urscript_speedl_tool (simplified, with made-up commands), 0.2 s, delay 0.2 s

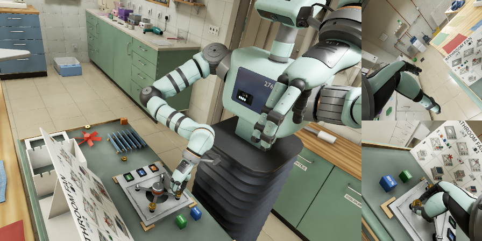R 75 608 562, 0 100 0, -69 0 -73, 6, tips 16 27 104, 14 54 106, 6 38 53. L 152 144 261, 0 100 0, 76 0 65, 81, tips 13 10 103, 18 -89 104, 3 -90 105. Base. Camera 1512, 7 51 86, 99 -14 0

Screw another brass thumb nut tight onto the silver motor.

right: speedl(in_tool([0.001, -0.001, 0.000, 0.00, -0.01, 0.47]), a=5)
right: rq_move(255)
right: set_thumb([0.000, -0.007, 0.000])
right: set_index([-0.004, 0.007, 0.005])
right: set_middle([0.000, 0.000, 0.000])
left: speedl(in_tool([0.000, 0.000, 0.000, 0.00, 0.00, 0.00]), a=5)
left: rq_move(0)
left: set_thumb([0.000, 0.000, 0.000])
left: set_index([0.000, 0.000, 0.000])
left: set_middle([0.000, 0.000, 0.000])
set_base([0.000, 0.000, 0.00])
